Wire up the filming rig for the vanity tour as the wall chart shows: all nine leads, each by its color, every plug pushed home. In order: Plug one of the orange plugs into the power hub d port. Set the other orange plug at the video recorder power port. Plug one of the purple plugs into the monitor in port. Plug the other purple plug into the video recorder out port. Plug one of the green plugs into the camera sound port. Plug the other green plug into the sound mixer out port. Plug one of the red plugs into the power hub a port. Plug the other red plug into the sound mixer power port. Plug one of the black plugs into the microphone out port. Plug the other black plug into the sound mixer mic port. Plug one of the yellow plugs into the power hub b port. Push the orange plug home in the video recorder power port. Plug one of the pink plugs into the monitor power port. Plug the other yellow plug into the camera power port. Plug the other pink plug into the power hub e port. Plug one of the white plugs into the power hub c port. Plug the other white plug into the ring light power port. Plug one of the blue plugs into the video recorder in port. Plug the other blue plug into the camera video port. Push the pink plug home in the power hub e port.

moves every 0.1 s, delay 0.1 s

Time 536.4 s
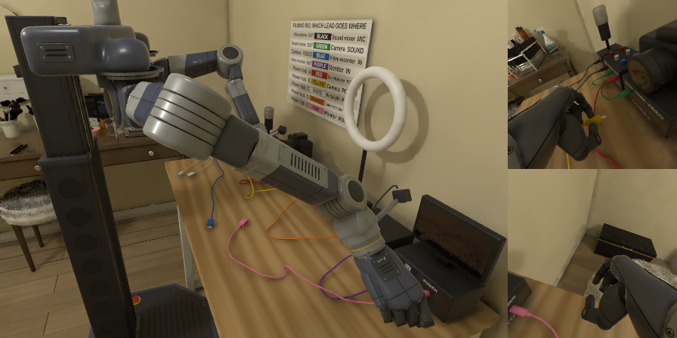C525 R567617353535593512530501405010t517529606i517565608m506543574r490540566l478539559e477529354 L507627531523595522536513408001t517466606i519444607m507455563r490457556l478458551e477533542

L507511510501498500500e498521508
L508511509501498500500
L508509508
L507508507500499500500
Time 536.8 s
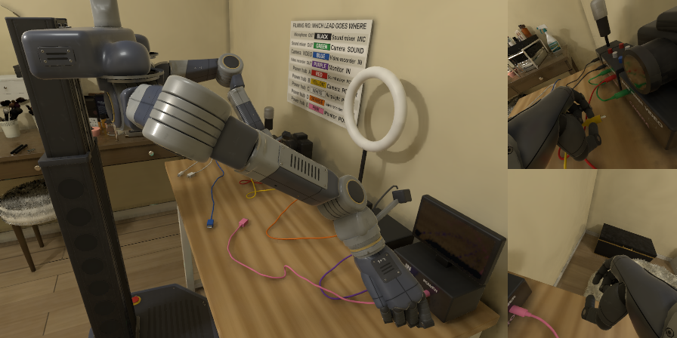C525 R567617354535593512530501405010t517529606i517565608m506543574r490540566l478539559e477529354 L511632535521595524540515409001t517466606i519444607m507455563r490457556l478458551e477540543

L506507505500499500500
L505506504501499499500
hold
L500501501
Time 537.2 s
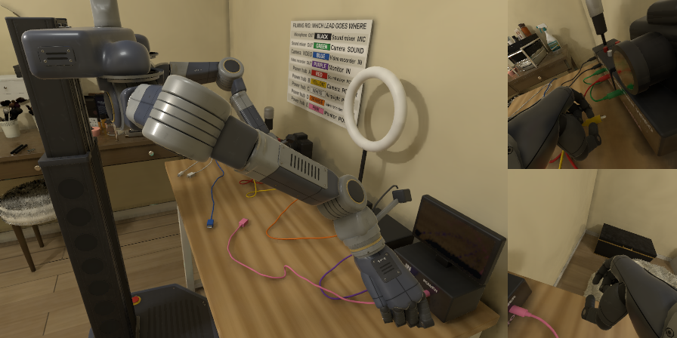C525 R567617353535593512530501405010t517529606i517565608m506543574r490540566l478539559e477529354 L514635537521594526541515410001t517466606i519444607m507455563r490457556l478458551e477542542

Lt500489494
hold
hold
Lt501492496i501508496
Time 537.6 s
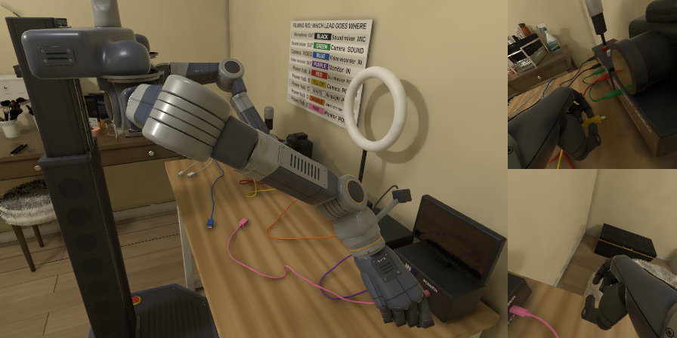C525 R567617353535593512530501405010t517529606i517565608m506543574r490540566l478539559e477529354 L514636537521594526541515410001t516465606i519444607m507455563r490457556l478458551e477542542

Lt501495498i500505498
L499500500
hold
hold
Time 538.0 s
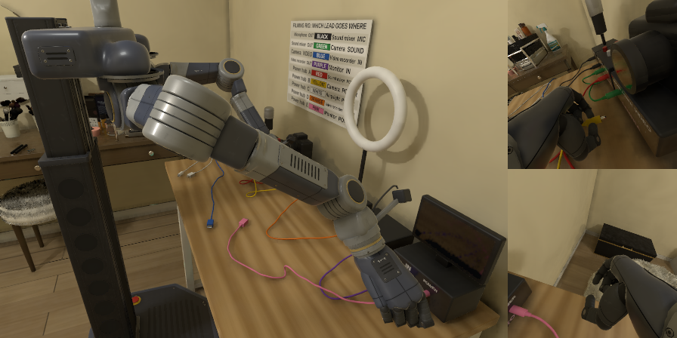C525 R567617353535593512530501405010t517529606i517565608m506543574r490540566l478539559e477529354 L514636537522594526541515410002t517466606i518444608m507455563r490457556l478458551e477542542

hold
Rt500499501i499501502
Rt501493509i498509511
Rt501479517i497524517
Rt500470516i498532513
Rt499470508i500526505
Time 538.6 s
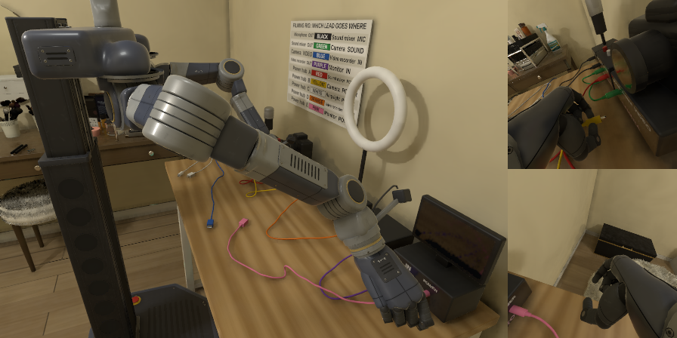C525 R567617353535593512530501405033t518515620i514583623m506544574r490540566l478539559e477529354 L514636537522594526541515410002t517466606i518444608m507455563r490457556l478458551e477542542

Rt498480501
Rt498489498i501507499
hold
Rt499498499
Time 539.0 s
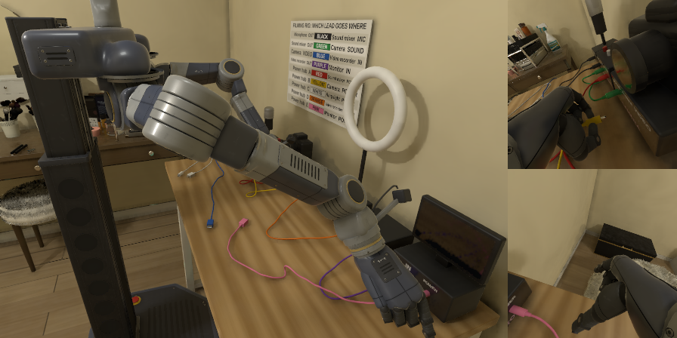C525 R567617353535593512530501405069t516489624i515604624m506544574r490540566l478539559e477529354 L514636537522594526541515410002t517466606i518444608m507455563r490457556l478458551e477542542

R498499502t499510501i500492501
R496499505t499514501i499488501
R493499508t500515501i500489500
R492500509t500512500
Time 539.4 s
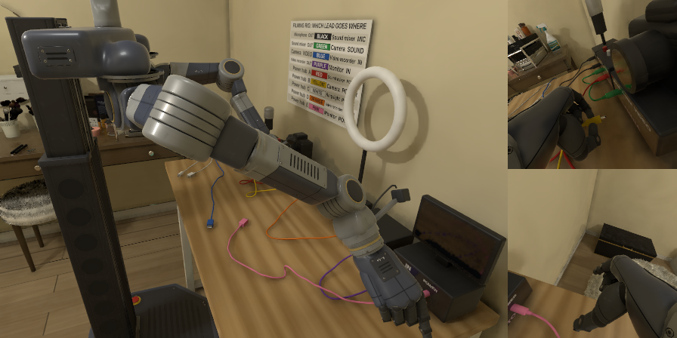C525 R566617355535593512530501405054t515499624i515593627m506544574r490540566l478539559e476529354 L514636537521594526541515410002t517466606i518444608m507455563r490457556l478458551e477542542

R491500510t500513500i500492499
R491499512t500514500i500488500
R490499514500500501500t500512500i500487500
R488500516t500509500i500488500
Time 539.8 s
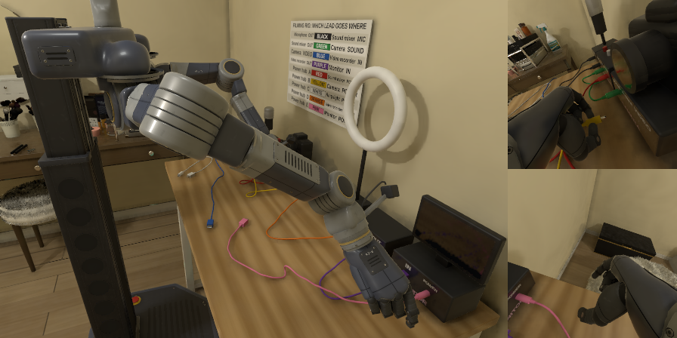C525 R562617359535593512530501405032t515515625i515581625m506544574r490540566l478539559e476528354 L514636537522594526541515410002t517466606i518444608m507455563r490457556l478458551e477542542

R485501519500500501500t500502500i500496500
R484501520t501513497i502486497m500500498r500500498l501500498
R483500522500500501500t500499500i500499500m499500500r500500501l501500500
R481501526500500502500t501511498i501488498m500500499r500500499l500500499
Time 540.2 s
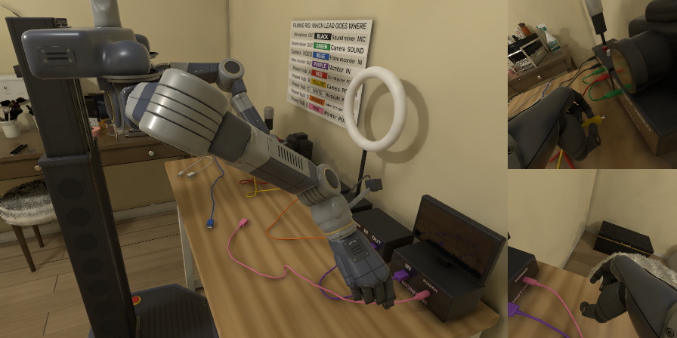C525 R556618368534593512530501405015t516525623i516568624m506544573r490540565l479539559e476527354 L514636537521594526541515410002t517466606i518444608m507455563r490457556l478458551e477542542

R479501529t500496501i499504501m500500501r500500501l500500501
R477502531500500501500
R476502534501500502500t499494501m500500501
R474502535501500502500
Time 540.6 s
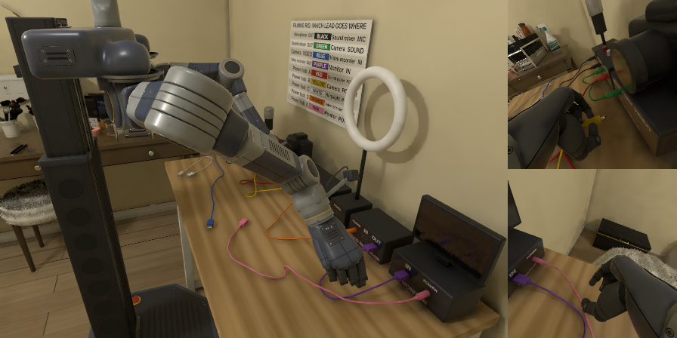C525 R547619381531594512530502405018t516524624i516570625m506543574r490540566l479539559e479527356 L514636537521594526541515410002t517466606i518444608m507455563r490457556l478458551e477542542

R472502536500500502500
R471503538500500502500
R471504541500497502500 Lt499495498i501506497
R471504543500493502500
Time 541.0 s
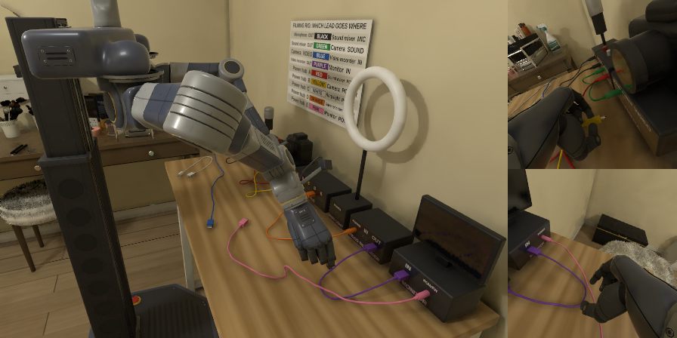C525 R535620397529595513531503405020t515522624i515571625m506543574r490540566l479539559e485530360 L514636537521594526541515410002t517466606i518444608m507455563r490457556l478458551e477542542

R470505543500491502500
R468506544500490501500
R467506544500489501500e522521523
R467507543500490501500
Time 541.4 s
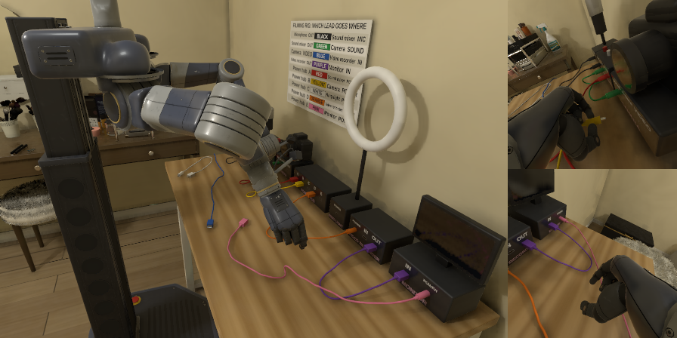C525 R522622417525595516544504410020t515522624i515571625m506543574r490540566l479539559e494537369 L514636537521594526541515410002t515466607i518444608m507455563r490457556l478458551e477542542

R469508540500491501500
R471507537500491501500
R474505534500491501500
R476505530500492501500
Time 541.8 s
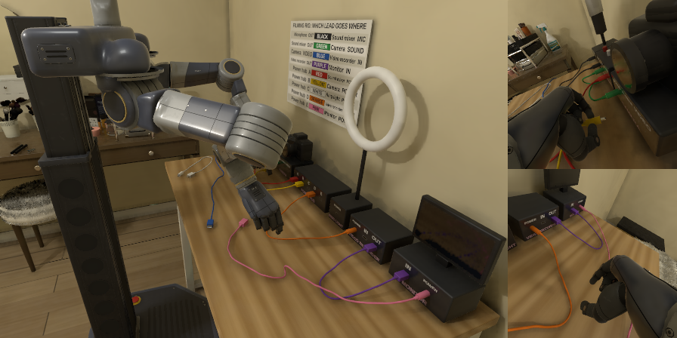C525 R509626434521596519556504417020t515522624i515571625m506543574r490540566l479539559e503546383 L514636537521594526541515410002t515466607i518444608m507455563r490457556l478458551e477542541

R479504526500491501500e508517525
R481503523500490500500
R483504519500490499500
R486505516500490499500
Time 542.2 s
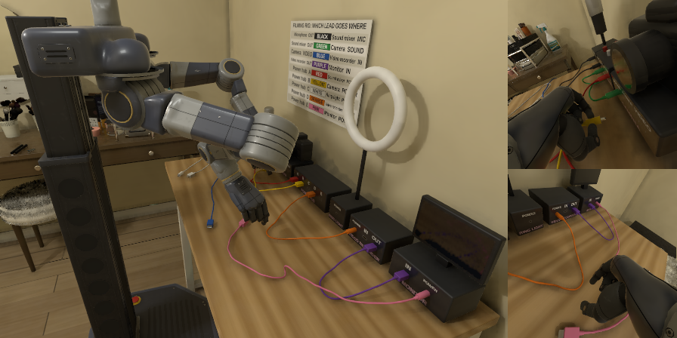C525 R500628445517596522567505426020t515522624i515571625m506543574r490540566l479539559e507552395 L514636537522594526541515410002t515466607i518444608m507455563r490457556l478458551e477542541

R488504514500490499500
R488504512500491499500
R489503510500493499500e505497519
R492502509500494499500e506492520
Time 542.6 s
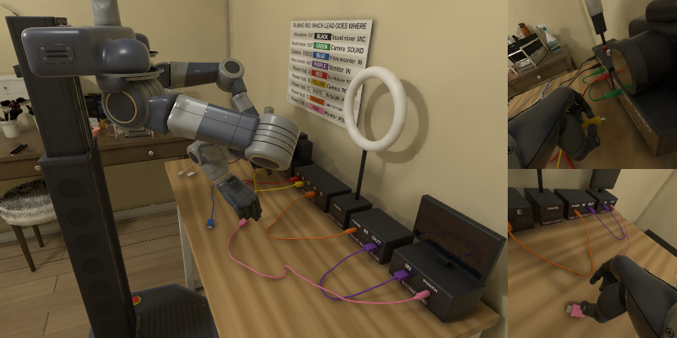C525 R495630451516596524577503436020t515522624i515571625m506543574r490540566l479539559e509553403 L514636537522594526541515410002t515466607i518444608m507455563r490457556l478458551e477542541

R494502507500494500500
R494502506500495500500 Lt501495497
R494501504500496499500
R495501503500496499500
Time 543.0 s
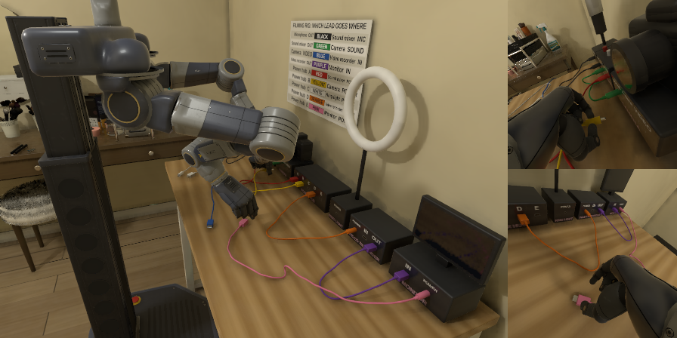C525 R492631454514596525582503443020t515522624i515571625m506543574r490540566l479539559e510553408 L514636537522594526541515410002t515466607i518444608m507455563r490457556l478458551e477542541

R496501502
hold
hold
hold
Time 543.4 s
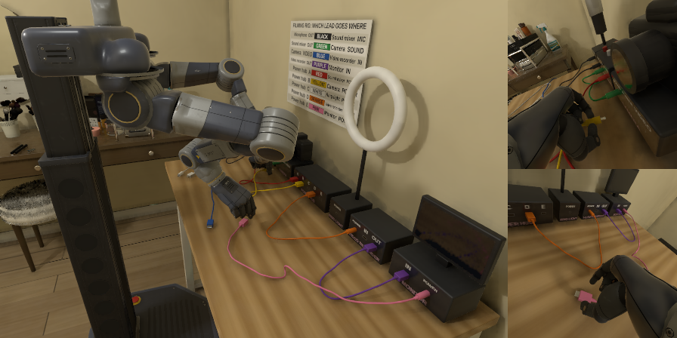C525 R491631455514596526584502445020t515522624i515571625m506543574r490540566l479539559e510553409 L514636537522594526541515410002t515466606i518444608m507455563r490457556l478458551e477542541

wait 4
R499500500 L503498502500492500500
L507497504500486500500
L509499504500490500500
L510500504t502494497i502507496
